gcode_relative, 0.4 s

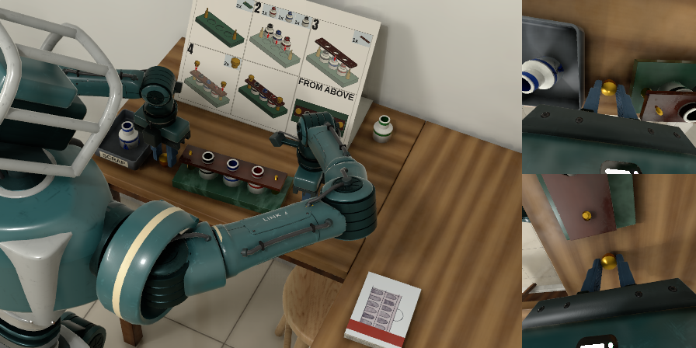R 525 -232 26, 0 0 -100, 98 20 -1, 27. L 461 89 25, 0 0 -100, 0 -100 0, 27. Base. Camera -505 -719 1412, 56 33 -76, 52 -85 2

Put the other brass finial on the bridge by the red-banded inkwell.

T1 G91 G1 X0.0 Y-0.1 Z7.1 A0.0 B0.0 C0.0 S21.7
T2 G91 G1 X0.0 Y0.0 Z0.0 A0.0 B0.0 C0.0 S21.8
